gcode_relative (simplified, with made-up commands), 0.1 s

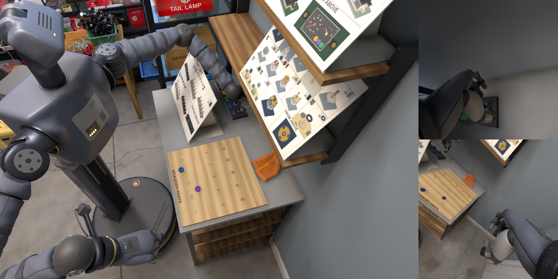R 442 -301 351, 0 0 -100, 76 65 0, 11, tips 17 28 107, 17 66 108, 6 43 74, -10 40 66, -21 39 60. L 562 523 94, 3 3 -100, -50 -87 -4, 21, tips 17 -22 107, 17 -72 108, 6 -43 74, -10 -40 66, -22 -39 60. Base. Camera 661 -401 1082, -19 55 -81, 95 31 -1

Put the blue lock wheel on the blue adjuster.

T1 G91 G1 X0.0 Y0.0 Z0.0 A0.0 B0.0 C0.0 S11.6
T2 G91 G1 X17.5 Y-24.5 Z-0.9 A-0.2 B0.3 C-3.9 S20.9
